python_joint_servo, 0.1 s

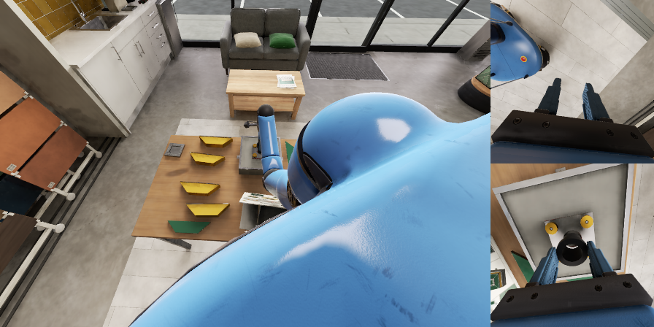R joints 37 23 86 0 -110 97, 470 -509 133, 0 0 -100, 72 -70 0, 52. L joints 88 -6 106 0 -99 -110, 90 532 34, 0 0 -100, 38 93 0, 40. Torso joints 758. Base. Camera 83 -46 854, 41 -36 -84, -66 -75 0
right.servo_j([0.644, 0.406, 1.501, 0.000, -1.911, 1.698])
right.gripper.move(0.052)
left.servo_j([1.539, -0.112, 1.849, -0.001, -1.735, -1.926])
left.gripper.move(0.040)
torso.move(0.758)
base.move(0.000, 0.000, 0.000)

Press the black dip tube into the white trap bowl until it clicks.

right.servo_j([0.644, 0.400, 1.488, 0.000, -1.889, 1.698])
right.gripper.move(0.042)
left.servo_j([1.538, -0.110, 1.846, -0.001, -1.735, -1.926])
